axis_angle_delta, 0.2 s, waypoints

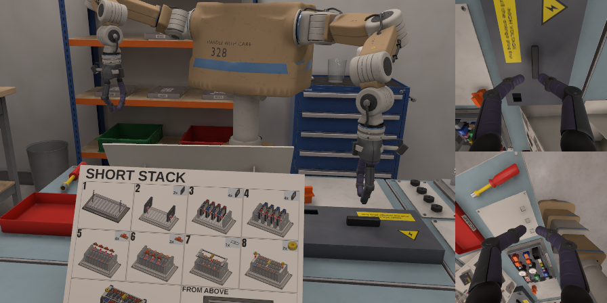R 344 -330 225, 0 0 -100, -100 0 0, 15, tips 0 -16 146, 0 15 146. L 412 512 113, -1 -1 -100, 92 39 -1, 23, tips 0 20 146, 0 -19 146. Base. Camera 1397 650 537, -84 -44 -32, -46 89 1

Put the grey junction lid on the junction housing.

right position: 0.0 0.0 0.0; rotation: 0.62 0.78 -0.10 0.1; gripper: 1.5; thumb: 0.0 0.0 0.0; index: 0.0 0.0 0.0
left position: 0.8 1.3 -1.1; rotation: 0.72 -0.70 -0.04 0.8; gripper: 2.3; thumb: 0.0 0.0 0.0; index: 0.0 0.0 0.0
